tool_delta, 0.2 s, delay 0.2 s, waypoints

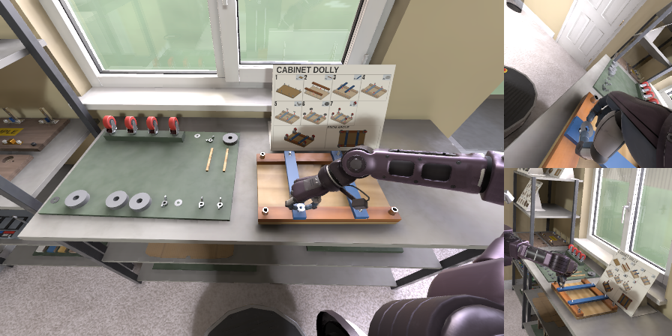R 131 492 280, 0 100 0, -100 0 0, 9, tips 14 23 91, 15 53 92, 5 37 57, -9 35 50, -18 33 46. Base. Head -15 49. Camera 556, 0 75 66, 100 0 0

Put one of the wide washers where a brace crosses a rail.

R499501503499500501491t500502499i501496498m500500500r500500500l500500500 B500499500 E501500
